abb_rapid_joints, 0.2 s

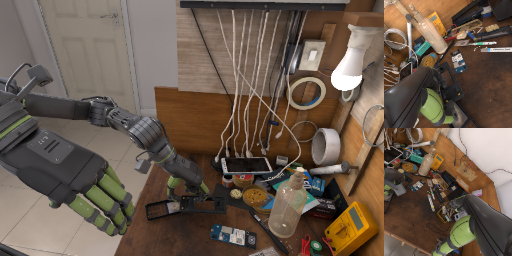R joints 103 20 -76 104 -111 101 -101, 472 -13 1019, 0 0 -100, 100 0 0, 96, tips 15 -12 123, 21 106 124, 4 106 125, -13 107 122, -28 104 102. L joints 55 41 -53 96 42 -74 50, 582 196 800, 2 -13 -99, -100 -6 -1, 19, tips 17 -22 107, 17 -69 108, 6 -44 65, -10 -43 57, -22 -41 52. Torso joints 304. Camera 656 -218 1309, -13 83 -54, 99 15 0
T_ROB_R: MoveAbsJ [103.1,20.1,-75.7,104.1,-110.7,100.5,-100.7], vmax, fine, tool0;
T_ROB_R: g_MoveTo 96.0;
T_ROB_R: Set_thumb [14.9,-11.9,123.1];
T_ROB_R: Set_index [21.1,105.6,124.2];
T_ROB_R: Set_middle [3.9,106.2,125.3];
T_ROB_R: Set_ring [-12.6,106.7,121.6];
T_ROB_R: Set_little [-28.2,104.3,102.2];
T_ROB_L: MoveAbsJ [55.2,40.5,-52.8,96.3,41.5,-73.9,50.5], vmax, fine, tool0;
T_ROB_L: g_MoveTo 19.5;
T_ROB_L: Set_thumb [17.3,-22.2,107.2];
T_ROB_L: Set_index [17.4,-68.9,108.1];
T_ROB_L: Set_middle [6.3,-44.5,64.5];
T_ROB_L: Set_ring [-10.0,-42.6,57.4];
T_ROB_L: Set_little [-22.0,-41.4,52.1];
Set_torso [303.8];

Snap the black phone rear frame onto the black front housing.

T_ROB_R: MoveAbsJ [102.9,20.1,-75.8,104.2,-110.9,100.4,-100.6], vmax, fine, tool0;
T_ROB_L: MoveAbsJ [52.8,42.4,-53.6,106.1,36.3,-81.7,64.7], vmax, fine, tool0;
T_ROB_L: g_MoveTo 4.3;
T_ROB_L: Set_thumb [17.3,-34.2,102.2];
T_ROB_L: Set_index [19.2,-56.0,102.0];
T_ROB_L: Set_middle [6.3,-44.8,63.8];
T_ROB_L: Set_ring [-10.0,-42.5,57.3];
T_ROB_L: Set_little [-21.7,-41.5,51.5];
Set_torso [305.8];
